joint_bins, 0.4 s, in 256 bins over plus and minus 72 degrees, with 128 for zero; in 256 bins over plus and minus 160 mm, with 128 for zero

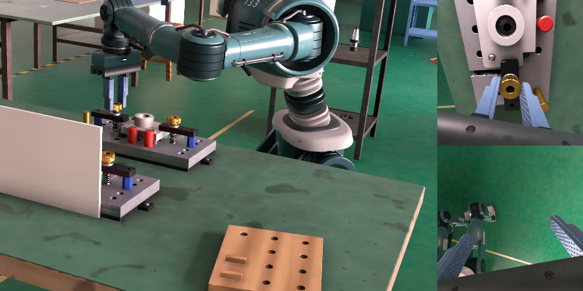R joints 41 102 -7 118 -64 115 -151, 269 -419 266, 0 0 -100, 0 -100 0, 110. L joints 87 38 -82 104 -91 97 -165, 444 137 96, 0 0 -100, 78 62 0, 29. Torso joints 327. Base. Camera 571 1677 539, -23 -92 -33, -97 21 8

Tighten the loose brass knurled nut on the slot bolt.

128 128 128 128 128 128 128 255 130 128 126 128 129 126 178 101 128 128 128 128
